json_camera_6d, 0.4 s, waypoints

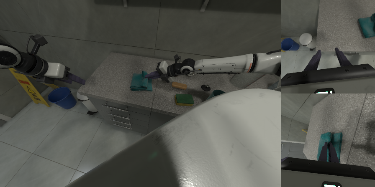R 47 -111 634, -69 6 72, 64 52 57, 7. L -328 -62 477, 5 14 99, 99 8 -7, 60. Camera 476, 0 -62 -79
{"right": {"position": [0.047, -0.111, 0.634], "rotation": [0.342, -0.854, 0.393, 0.641, 0.517, 0.567], "gripper": 0.007}, "left": {"position": [-0.328, -0.062, 0.477], "rotation": [0.088, -0.987, 0.138, 0.995, 0.079, -0.066], "gripper": 0.060}}

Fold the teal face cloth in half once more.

{"right": {"position": [0.047, -0.111, 0.634], "rotation": [0.342, -0.853, 0.394, 0.638, 0.519, 0.569], "gripper": 0.030}, "left": {"position": [-0.328, -0.062, 0.477], "rotation": [0.088, -0.987, 0.138, 0.995, 0.079, -0.065], "gripper": 0.060}}
